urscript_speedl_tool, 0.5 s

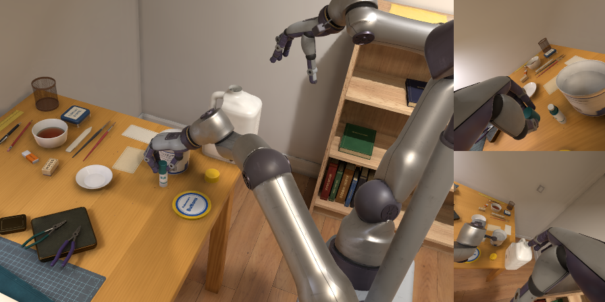R 219 590 1072, 0 100 0, -64 0 77, 106, tips 16 -12 136, 28 115 137, 6 116 138, -18 116 134. L -104 934 1061, -14 99 4, 94 14 -29, 17, tips 17 -35 136, 24 -68 138, 5 -68 137, -13 -63 134. Camera 1054, 5 63 77, 100 -8 0

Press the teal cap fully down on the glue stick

speedl(in_tool([0.000, 0.000, 0.000, 0.00, 0.00, 0.00]), a=5) # right
rq_move(0) # right
set_thumb([0.000, 0.000, 0.000]) # right
set_index([0.000, 0.000, 0.000]) # right
set_middle([0.000, 0.000, 0.000]) # right
set_ring([0.000, 0.000, 0.000]) # right
speedl(in_tool([0.076, -0.031, 0.011, 0.00, 0.00, -0.07]), a=5) # left
rq_move(250) # left
set_thumb([0.000, 0.007, 0.002]) # left
set_index([0.000, -0.006, 0.002]) # left
set_middle([0.000, -0.002, 0.002]) # left
set_ring([0.000, 0.000, 0.000]) # left
